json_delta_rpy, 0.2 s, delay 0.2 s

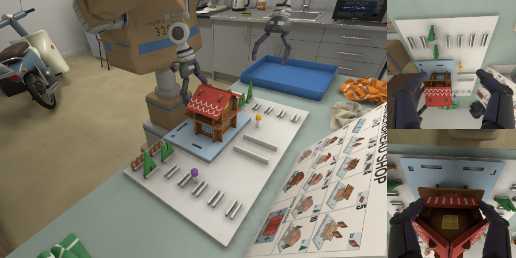R 302 -125 140, 27 -1 -96, 0 100 -1, 103, tips 0 -61 146, 0 59 147. L 452 141 231, 0 -34 -94, 100 0 -1, 100, tips 0 59 146, 0 -58 146. Base. Camera 736 -660 528, -52 60 -61, 78 62 -7

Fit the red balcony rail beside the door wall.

{"right": {"position": {"x": -0.6, "y": -0.6, "z": -1.6}, "grip": 0.70}}
